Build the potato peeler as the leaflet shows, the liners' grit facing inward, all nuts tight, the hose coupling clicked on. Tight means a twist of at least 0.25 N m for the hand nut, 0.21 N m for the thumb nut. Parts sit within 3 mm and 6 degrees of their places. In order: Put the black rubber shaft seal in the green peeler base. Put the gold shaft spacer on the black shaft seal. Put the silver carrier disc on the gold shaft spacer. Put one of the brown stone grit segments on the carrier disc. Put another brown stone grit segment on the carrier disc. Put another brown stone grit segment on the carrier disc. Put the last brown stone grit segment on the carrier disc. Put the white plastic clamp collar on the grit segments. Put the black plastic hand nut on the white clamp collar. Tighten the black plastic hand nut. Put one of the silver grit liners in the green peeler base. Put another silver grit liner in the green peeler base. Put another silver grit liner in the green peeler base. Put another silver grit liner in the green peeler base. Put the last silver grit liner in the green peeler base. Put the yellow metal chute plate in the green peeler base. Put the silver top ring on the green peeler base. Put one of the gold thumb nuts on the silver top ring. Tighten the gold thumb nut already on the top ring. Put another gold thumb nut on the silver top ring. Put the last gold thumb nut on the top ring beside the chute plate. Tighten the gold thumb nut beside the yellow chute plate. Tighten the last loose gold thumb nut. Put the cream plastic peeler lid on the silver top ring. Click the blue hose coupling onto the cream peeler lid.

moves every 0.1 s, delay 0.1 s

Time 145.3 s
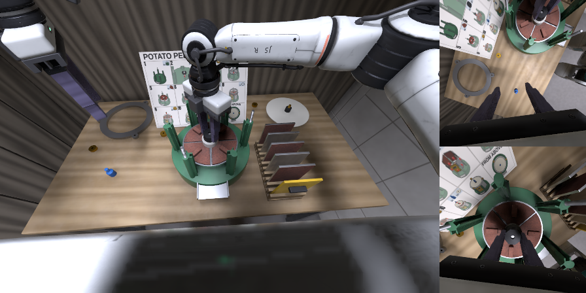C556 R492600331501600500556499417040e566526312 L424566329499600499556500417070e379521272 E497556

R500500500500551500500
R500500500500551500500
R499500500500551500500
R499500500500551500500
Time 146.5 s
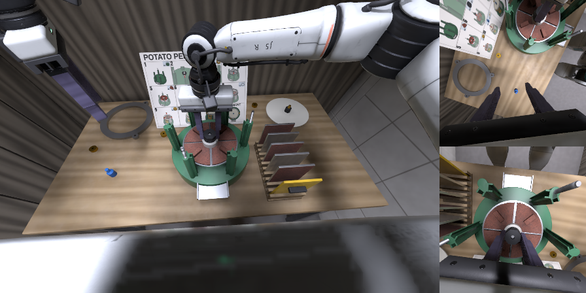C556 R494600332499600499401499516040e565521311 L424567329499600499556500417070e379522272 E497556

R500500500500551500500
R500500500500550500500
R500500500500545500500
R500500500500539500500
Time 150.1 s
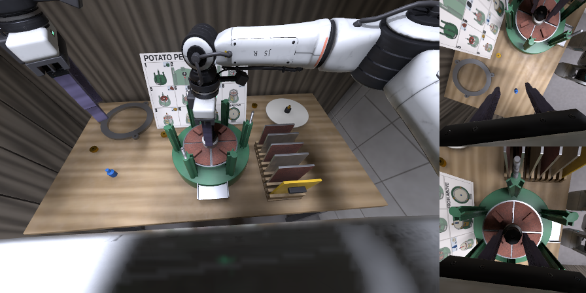C556 R492601331501600500516500401054e566527312 L424567329499600499556500417070e379522272 E497556

R500500501500450500500
R500500500500449500500
R500500500500449500500
R500500500500449500500
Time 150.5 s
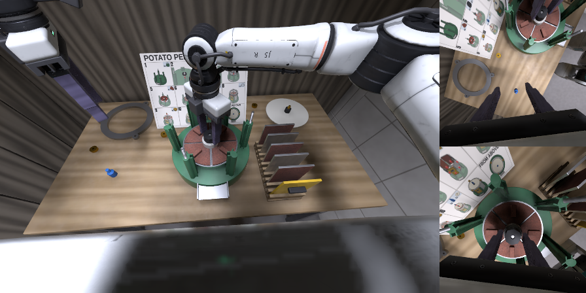C556 R493601330501600501586500448054e566529312 L424567329499600499556500417070e379522272 E497556

R500500500500449499500
R500500500500449499500
R499500500500449500500
R500500500500449500500
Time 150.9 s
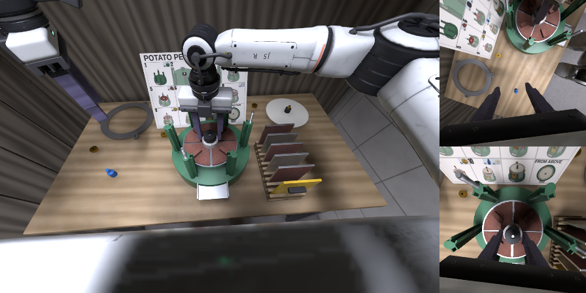C556 R493601330500600501599499514054e566530312 L424567329499600499556500417070e379522272 E497556

R500500500500450500500
R500501500500455500500
R500501500500461500500
R500500500500470499500
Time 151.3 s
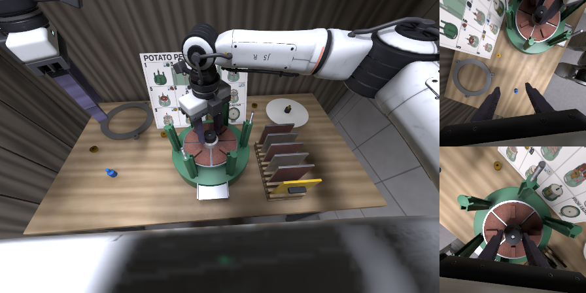C556 R494601330499600501566500575054e566531312 L424567329499600499556500417070e379522272 E497556

R500500501500480499500
R500500501500490500500
R500500500
hold
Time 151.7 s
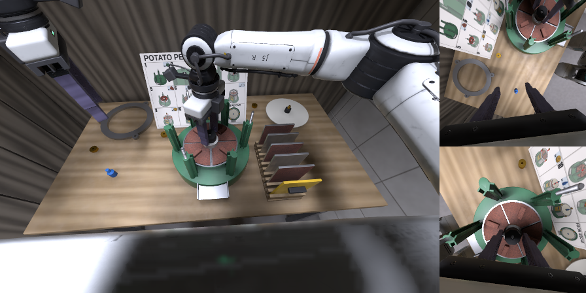C556 R494601330499600501544499590054e566531312 L424567329499600499556500417070e379522272 E497556

R500500500500500500500
hold
hold
R500500500500500500460
R500500500500500500460
R500500500500500500460
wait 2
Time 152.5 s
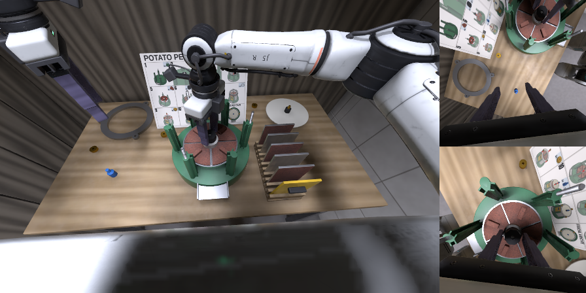C556 R494601330499600501544499590040e566531312 L424567329499600499556500417070e379522272 E497556

R500500500500500500490
R500500500500500500490
R500500500500500500490
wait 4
R500500500500507500500e499496500
R500500500500516500500
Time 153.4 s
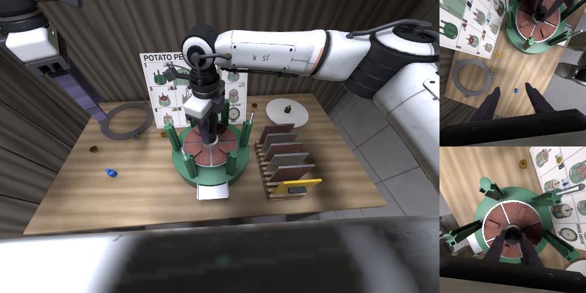C556 R494601330499600501548499588040e566531312 L424567329499600499556500417070e379522272 E497556

R500500500500527500500
R500499500500535500500
R500499500500543500500
R500499500500548500500
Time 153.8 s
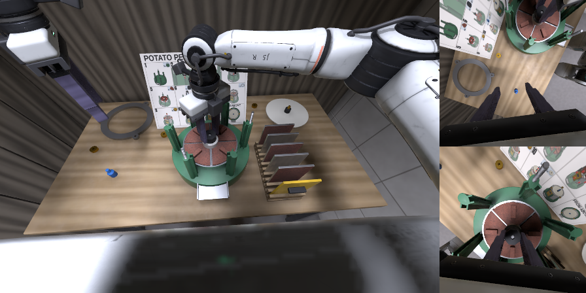C556 R494601330500600501585499553040e566530312 L424568329499600499556500417070e379522272 E497556

R500499500500550500500
R500500500500551500500
R500500500500551500500
R500500500500551500500e500494499
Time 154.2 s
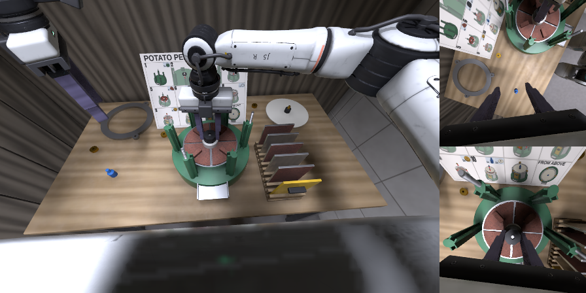C556 R493601330501600501598499480040e566530312 L424568329499600499556500417070e378522272 E497556

R500499500500551500500
R500499500500551500500
R500499500500551500500
R500499500500551500500
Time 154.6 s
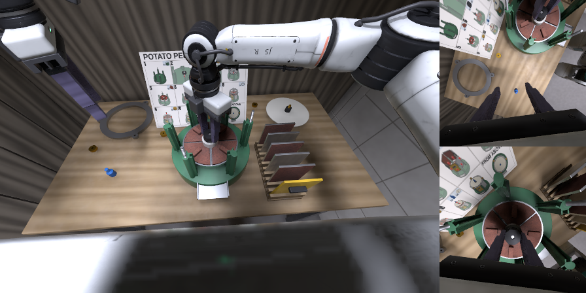C556 R492600331501600500556499417040e566526312 L424566329499600499556500417070e379521272 E497556

R500499500500551500500
R500499500500551500500
R500499500500551500500
R500499500500551500500
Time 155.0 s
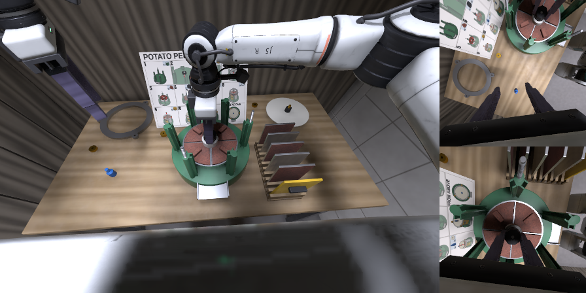C556 R492600331501600499482499402040e566525312 L424566329499600499556500417070e379521272 E497556

R500499500500551500500
R500499500500551500500
R499499500500551500500
R500499500500551500500
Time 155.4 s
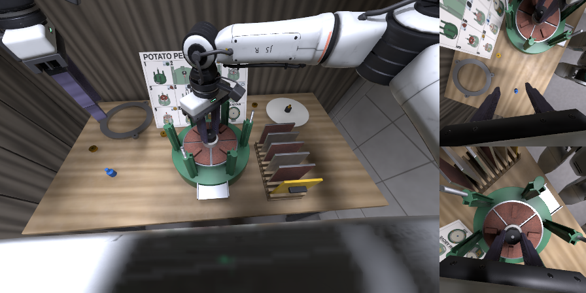C556 R493600332500600499418499442040e566524312 L424566329499600499556500417070e379521272 E497556

R500499500500551500500e498492499
R500499500500551500500e498491499
R500499500500551500500
R501499500500551500500
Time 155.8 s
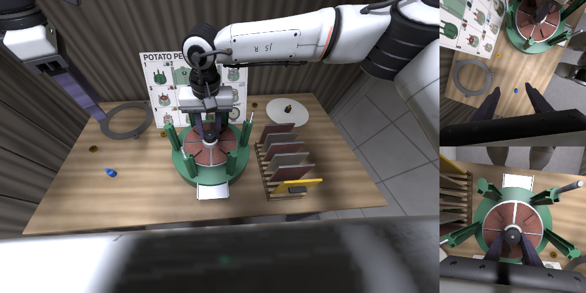C556 R494601332499600499401499516040e565521311 L424567329499600499556500417070e379522272 E497556

R501499501500551500500
R500499501500550500500
R500499500500546500500
R500499500500540500500
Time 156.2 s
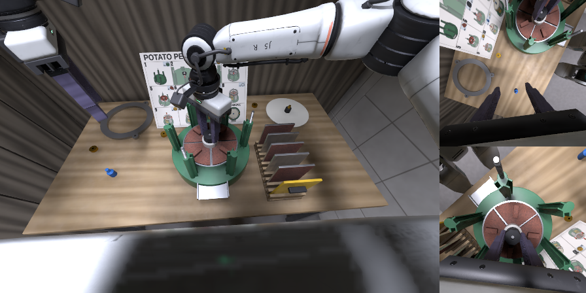C556 R494601331499600500438499579040e564519311 L424567329499600499556500417070e379522272 E497556

R500499500500530500500
R500499500500521500500
R500499500500511500500
hold
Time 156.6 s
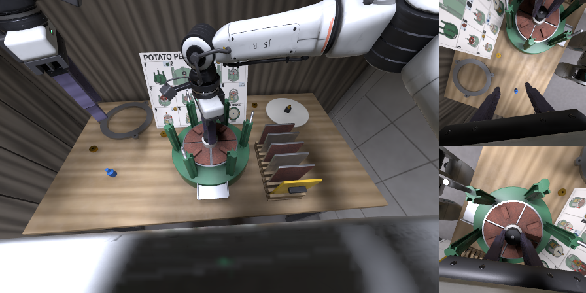C556 R494601331499600500467499595040e564518311 L424567329499600499556500417070e379522272 E497556

hold
hold
hold
R500498500
hold
hold
R500498499500500500514
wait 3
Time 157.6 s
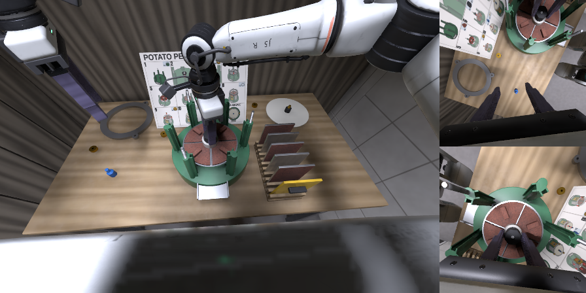C556 R494600331499600500468499595054e564518311 L424567329499600499556500417070e379522272 E497556

hold
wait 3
R500501500
hold
hold
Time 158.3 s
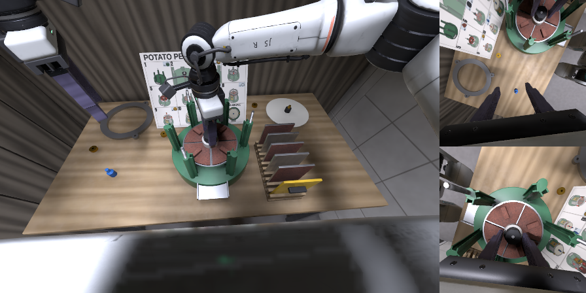C556 R494601331499600500468499595054e564518311 L424567329499600499556500417070e379522272 E497556

hold
R500500500500492500500
R500501500500483500500
R501501500500474500500
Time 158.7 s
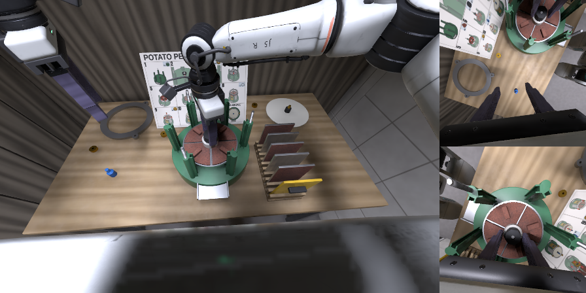C556 R494601331499600500456499590054e564519311 L424567329499600499556500417070e379522272 E497556

R501500500500466500500
R500500501500457500500
R500500501500452500500
R500500501500450500500
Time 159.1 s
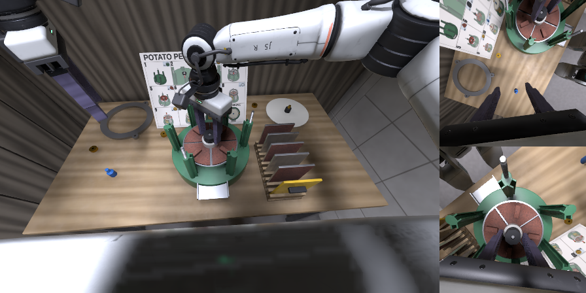C556 R494601332499600499412500548054e565521311 L424567329499600499556500417070e379522272 E497556

R500499500500449500500
R500500500500449500500
R500500500500449500500e500501500
R500500500500449500500
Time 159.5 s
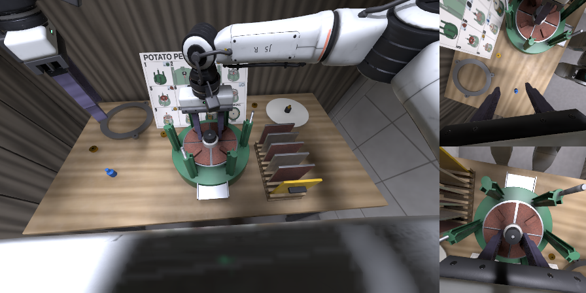C556 R493601332500600499404500473054e565523312 L424567329499600499556500417070e379522272 E497556

R499500500500449500500
R500500499500449500500
R500500499500449500500
R500500500500449500500
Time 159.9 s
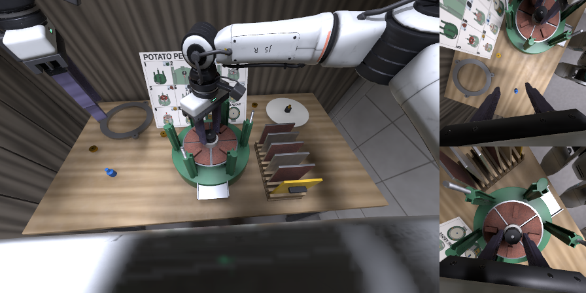C556 R493600331501600499451500413054e566525312 L424566329499600499556500417070e379522272 E497556

R499500500500449500500
R500500500500450500500
R501501500500450500500
R500501500500449500500
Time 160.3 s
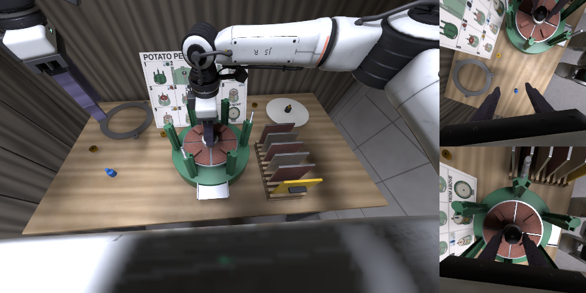C556 R492601331501600500525500403054e566527312 L424567329499600499556500417070e379522272 E497556

R500500500500449500500
R500500500500449500500
R500500500500449499500
R500500500500449499500e498499500
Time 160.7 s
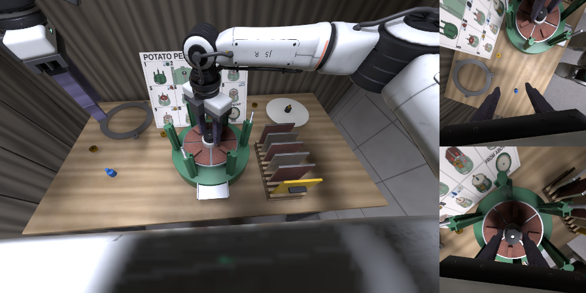C556 R493601330501600501590499457054e566528312 L424567329499600499556500417070e379522272 E497556

R500500500500449500500
R500500500500449500500
R500500500500449500500
R499499500500450500500
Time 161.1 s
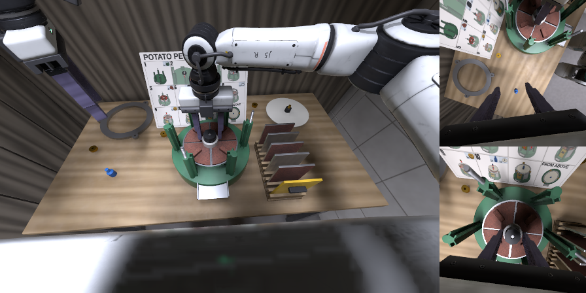C556 R493601330500600502597500524054e566529312 L424567329499600499556500417070e379522272 E497556

R500500500500451499500
R500500500500454499500
R500500500500460500500
R500500500500470500500
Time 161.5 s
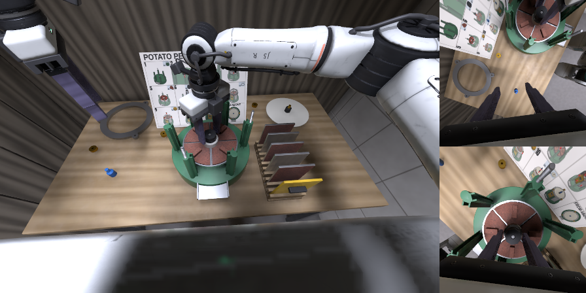C556 R494601330499600501560499580054e566530312 L424567329499600499556500417070e379522272 E497556

R500500500500480500500
R500500500500490500500
R500500500500497500500
hold
